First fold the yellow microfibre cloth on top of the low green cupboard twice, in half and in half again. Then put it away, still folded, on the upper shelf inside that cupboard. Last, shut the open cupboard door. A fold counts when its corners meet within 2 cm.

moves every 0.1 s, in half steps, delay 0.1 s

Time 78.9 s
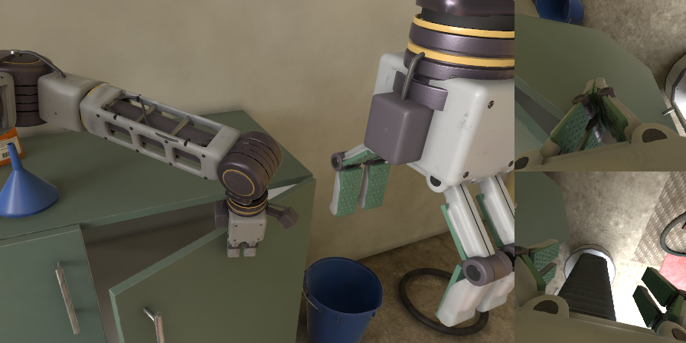C530 R533554312499600499541500409112e536513212 L499622393495594534515534407000e407554404

L477498516502492501500
L480498518502492501500
L482496517502492501500
L480496518504492501500
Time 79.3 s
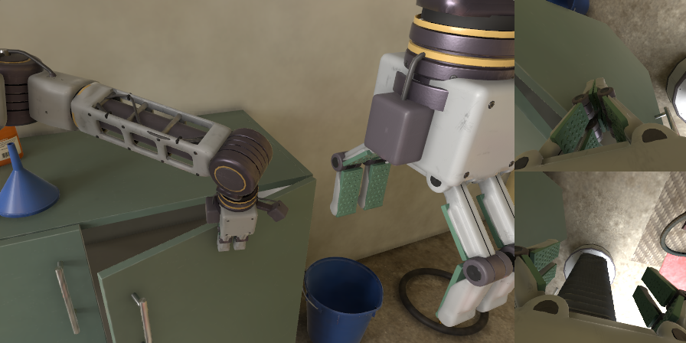C530 R534554312499600499541500409112e536513212 L495622397492593535519536409000e404554404

L480496518504492501500e492492500
L480496518502492501500
L482494517502492500500
L480498518504492501500
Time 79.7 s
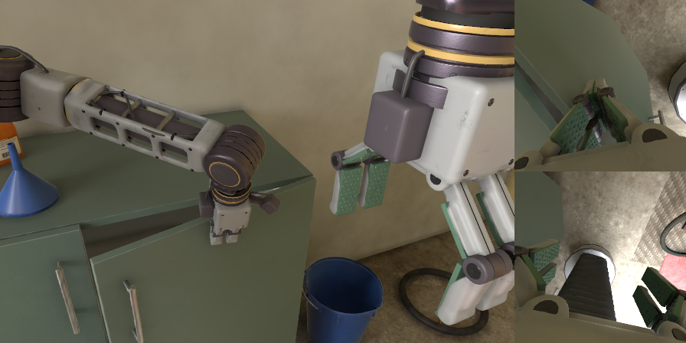C530 R533554312499600499541500409112e536512212 L491622401489593536525537411000e401553404

L482496517504492501500
L484496517502492501500
L487496514502494500500
L488496511502494500500
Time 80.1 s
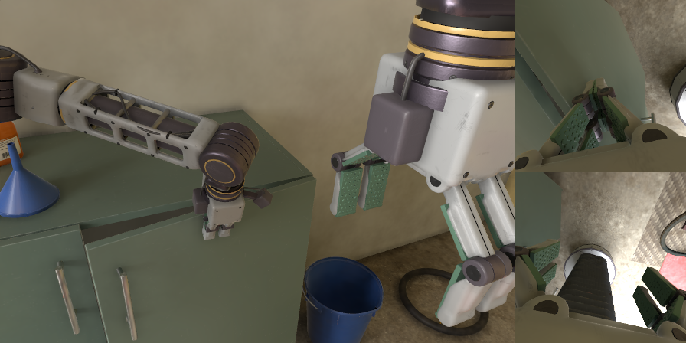C530 R533554312499600499541500409112e536512212 L487622406487592537530540413000e398553404

L488496511502494501500
L489496513502494501500
L489496513
L489496513502496500500
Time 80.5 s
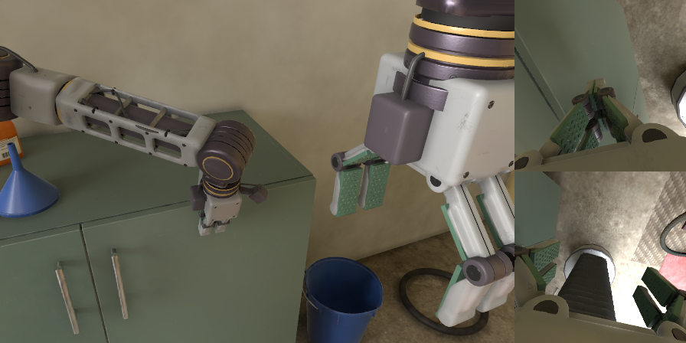C530 R534554312499600499541500409112e536512212 L485622409485591538533541415000e396552404

L490496511502494501500
L493496506
hold
hold
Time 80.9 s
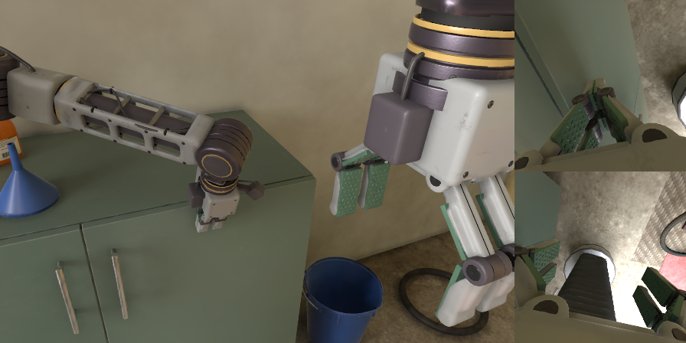C530 R533554312499600499541500409112e536512212 L484622411483591538535542416000e395552404

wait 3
L500496500
L502496500
hold
hold
L499494496502500500540
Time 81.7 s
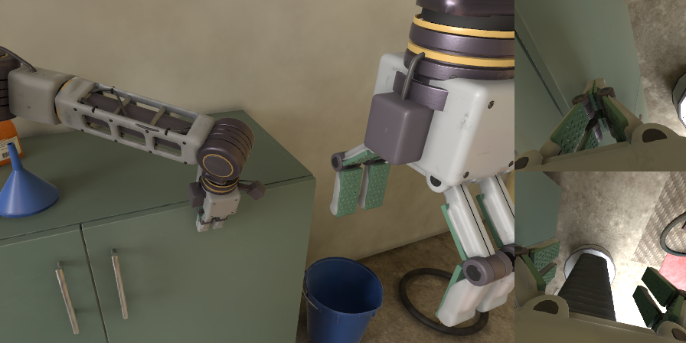C530 R534554312499600499541500409112e536512212 L484622411483591538535542416000e396552404

L501486489500500498540
L506476482498500499540
L511458468498498499540
L518440456495498497540
